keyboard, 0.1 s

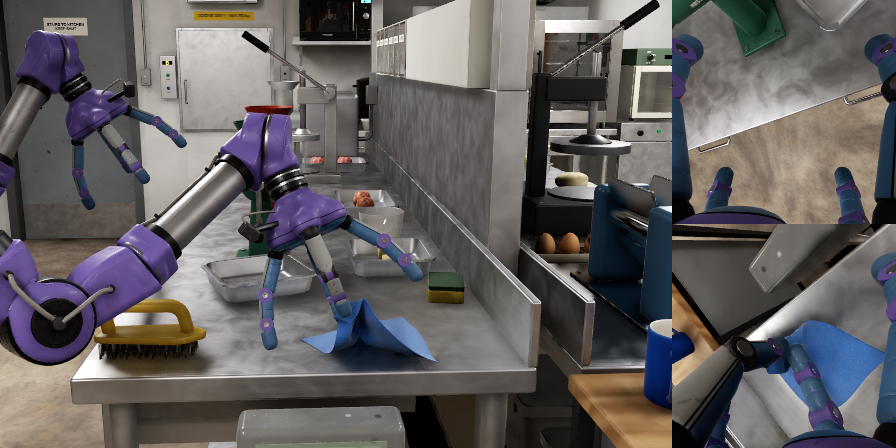R 9 346 983, 42 85 -32, -2 36 93, 0, tips 0 -6 178, 115 0 177, 6 10 180, -115 0 177. L -411 217 1444, 49 85 16, 39 -5 -92, 195, tips 0 110 179, 110 0 179, 0 -110 179, -110 0 179. Camera 1308, 0 22 98, 100 0 0

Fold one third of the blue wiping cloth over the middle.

-
